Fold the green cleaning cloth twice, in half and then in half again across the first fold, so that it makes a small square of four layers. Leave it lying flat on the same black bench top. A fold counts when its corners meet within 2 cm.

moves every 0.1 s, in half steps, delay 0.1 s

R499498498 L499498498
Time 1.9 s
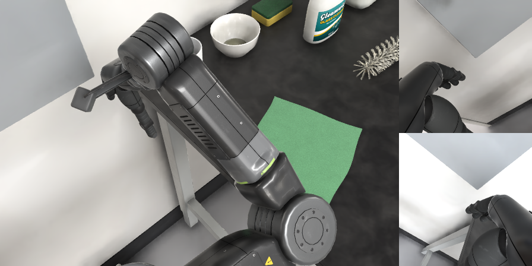C553 R462631364500600500436500577096t515488623i521606624m504606625r487607622l472604602e523635312 L376623298500600500564500424096t515512623i521394624m504394625r487393622l472396602e324583239

L499500498
R498500499e504496495 Le501496502
Re507490490 L498502499e502490501
Re511484484 Le502482499
Re512482481 Le502480499
Re512478481 Le502476499
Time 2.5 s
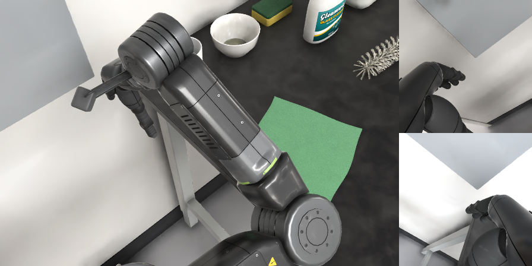C553 R462631364500600500436500577096t515488623i521606624m504606625r487607622l472604602e525632310 L376624298500600500564500423096t515512623i521394624m504394625r487393622l472396602e324580239

R499500498e513478479 Le502476501
Re513476479 L499500498e502474501
R499498498e513474479 L499498498e502472501
Re512476481 Le502476501
R499496498e508480486 Le502480501
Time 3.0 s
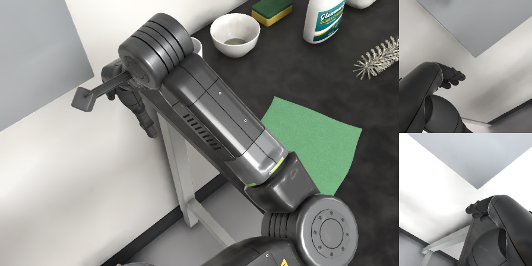C553 R462631364500600500436500577096t515488623i521606624m504606625r487607622l472604602e527626305 L376623298500600500564500424096t515512623i521394624m504394625r487393622l472396602e324574238

Re505488489 L499498498e503488503
L498496499e503492503
hold
hold
hold
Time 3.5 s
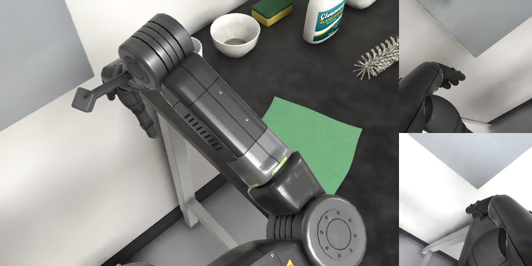C553 R462632364500600500436500577096t515488623i521606624m504606625r487607622l472604602e528624304 L376623298500600500564500424096t515512623i521394624m504394625r487393622l472396602e324572238

hold
Rm500498500 L499498498
Ri498500500m500481499r500489501l500498501
Ri496500500m500456485r500458494l502476507
Ri495500500m502446462r502437467l506446496
Rm502461457r503451448l507440468
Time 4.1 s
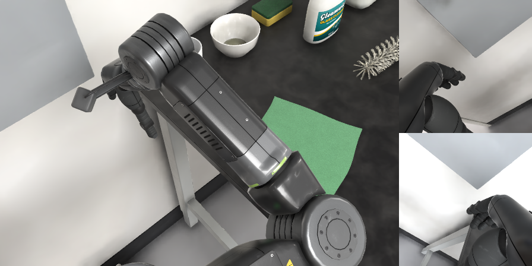C553 R462631364500600500436500577080t515488623i517606624m504560608r488560612l474575609e528624304 L376623298500600500564500424096t515512623i521394624m504394625r487393622l472396602e324572238

Ri498500500m502484471r502479458l505464455
Rl501490466
Rm500499494l500501485
Ri500499500m500500495r500501495
R512498493t500506502i500494502l501501497
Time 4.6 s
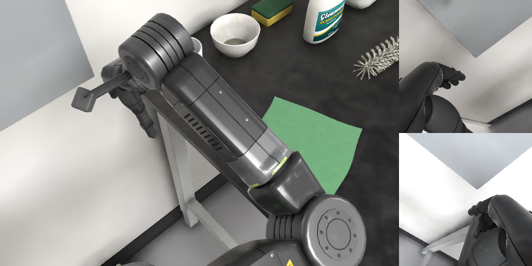C553 R462631364500600500436500577072t515488623i515605624m506544576r490540569l478539561e528624304 L376623298500600500564500424096t515512623i521394624m504394625r487393622l472396602e324572238

R536500485t500511501i500489501
R566504474500502500500t500511501i500485501l500500499
R589506468500504500500t500511500i500489500
R604510464500506500500t500511500i500491500e510562445
R610512466500506500500t500509500i500496500e509556442
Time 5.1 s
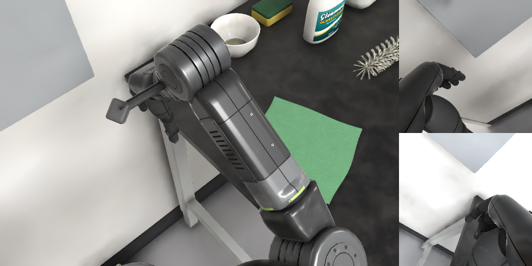C553 R478633358499600500438499578046t515504625i515587626m506544574r490540566l478539560e530636295 L376623298500600500564500424096t515512623i521394624m504394625r487393622l472396602e324572238

R613516469499506498500t500504500i500496500e509544442
R614518473499506498500t500499500i499500500e517524436
R614520480499506498500t500507500i500491500m500500499r500500499l501500499e524506432
R617522485499506498500t500501500i500499500m500499500r500500501l501500500e523500438
R617524493499506498500t500506500i501494500m500500499r500500499e514502452
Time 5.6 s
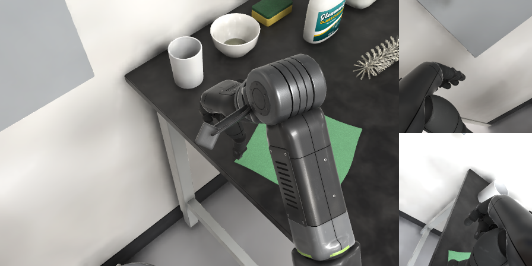C553 R504637352500600500441500581036t515511625i515580626m506544574r490540566l479539559e533642282 L376623298500600500564500424096t515512623i521394624m504394625r487393622l472396602e324572238

R616528497499506498500t500499500i500504500m500500501r500500501
R610530503501506498500
R602528507501506498500
R588526512501506498500
R574524511501506498500
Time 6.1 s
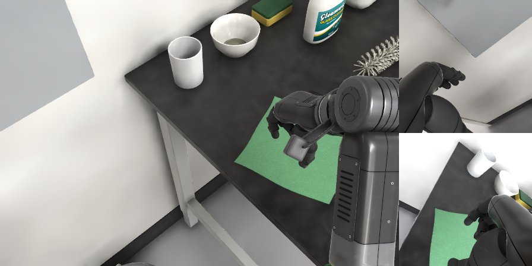C553 R531644352500600500445500584038t515511625i515583626m506543575r490540566l479539560e534643275 L377623298500600500564500424096t515512623i521394624m504394625r487393622l472396602e324572238

R549516510
R522508504
hold
hold
hold
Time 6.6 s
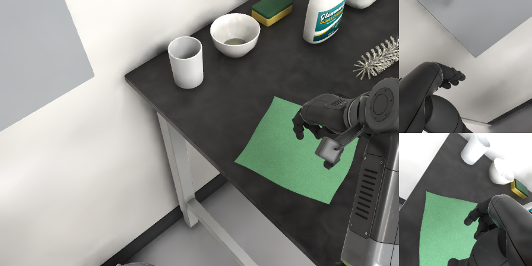C553 R540648353500600500447500585038t515511625i515583626m506543575r490540567l479539560e535642275 L377623298500600500564500424096t515512623i521394624m504394625r487393622l472396602e324572238

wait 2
R496496501
R494494500
hold
R496496501
hold
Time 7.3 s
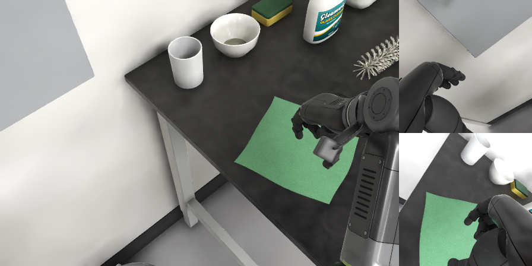C553 R540647353501600500447500585038t515511625i515583626m506543575r490540567l479539560e535642275 L377623298500600500564500424096t515512623i521394624m504394625r487393622l472396602e324572238

hold
R489512509500498500500
R480528519500494500500
R473550528498488499500
R473562528500486500500
R476566524500488500500
